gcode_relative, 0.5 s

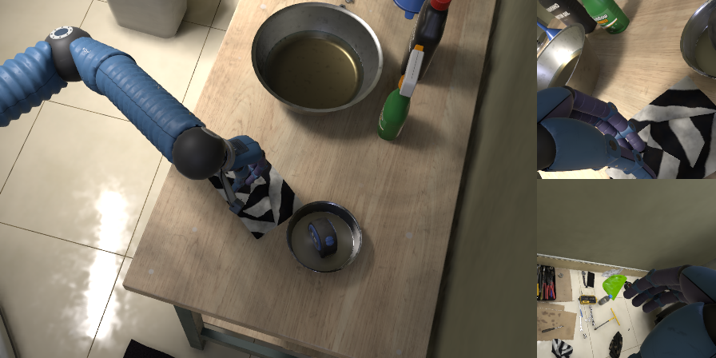R 688 102 1106, 0 0 -100, 100 0 0, 116, tips 15 -27 139, 23 111 142, 6 111 142, -11 112 137. L 287 925 944, 2 -9 -100, 27 -96 9, 19, tips 15 -26 144, 23 -59 141, 6 -60 141, -10 -60 137. Camera 746 693 2107, -35 22 -91, 47 88 4

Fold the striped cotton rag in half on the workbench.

T1 G91 G1 X0.1 Y0.5 Z-0.1
T2 G91 G1 X1.0 Y-11.7 Z-1.7 A3.9 B0.5 C1.7 S20.0
T2 M100 (thumb) 0.1 0.1 0.0
T2 M100 (index) -0.2 0.5 0.5
T2 M100 (middle) 0.0 0.3 -0.3
